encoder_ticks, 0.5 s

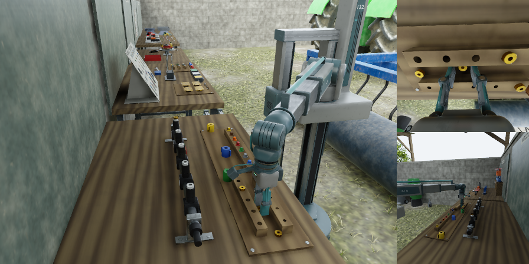R joints 41 88 148 148 0 -88 -131, 620 -498 29, 0 0 -100, -100 0 0, 34. Torso joints 651. Camera 1237 -783 568, -90 15 -41, 16 99 -1
2516,3051,148,148,2048,1046,555,34,651

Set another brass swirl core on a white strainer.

2516,3050,148,148,2048,1047,555,15,651
